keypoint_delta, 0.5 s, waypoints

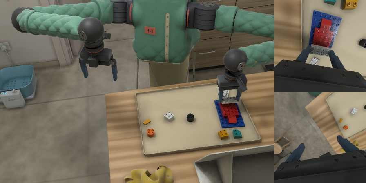R -207 804 958, 0 100 0, 97 0 -25, 110. L 316 1003 991, 0 100 0, -100 0 -2, 63. Camera 1067, -5 68 73, 100 8 0

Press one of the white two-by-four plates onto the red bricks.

R500500500 L501509500505500500496500500
